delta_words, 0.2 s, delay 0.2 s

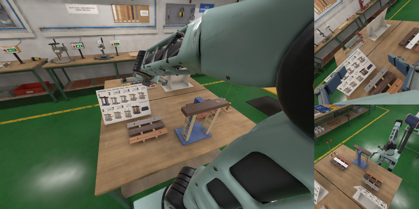R -36 276 566, 1 58 81, 96 22 -16, 138. Base. Head -20 39. Camera 718, 0 63 78, 100 0 0

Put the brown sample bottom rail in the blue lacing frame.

R right 32 down 70 away 45 tipnear 8 cw 15 B500500500
